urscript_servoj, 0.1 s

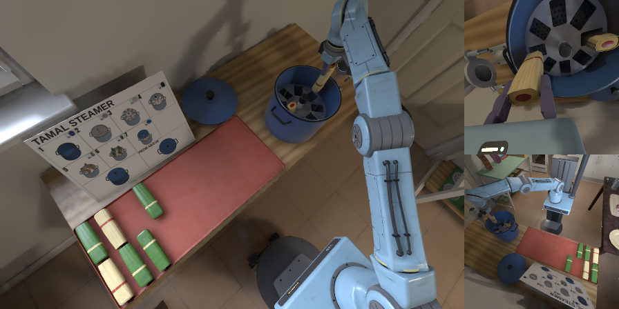R joints 28 63 -21 28 -25 113 -72, 630 -393 1088, -11 -8 -99, 5 99 -8, 42. Torso joints 580. Base. Camera 457 237 1655, 23 -30 -93, -65 -76 8
servoj([0.4870, 1.1032, -0.3713, 0.4955, -0.4442, 1.9671, -1.2491])
rq_move(105)
set_torso([0.580])
set_base([0.000, 0.000, 0.0000])

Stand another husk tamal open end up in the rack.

servoj([0.5022, 1.1406, -0.3631, 0.4835, -0.4148, 1.9575, -1.1848])
rq_move(138)
